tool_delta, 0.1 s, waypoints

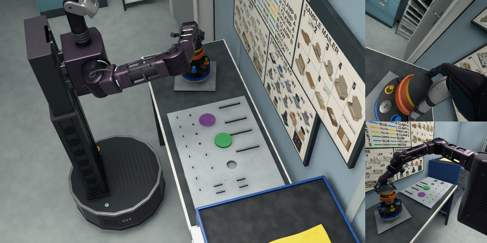R -39 1370 1530, 0 100 0, 24 0 97, 81, tips 12 -9 104, 20 85 106, 5 89 106, -8 33 56, -18 33 50. Base. Camera 1577, -5 78 62, 100 7 0

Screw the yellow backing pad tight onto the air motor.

R500500500500500500496t500505501i500501500m500496500r500500499l500500499 B500500500
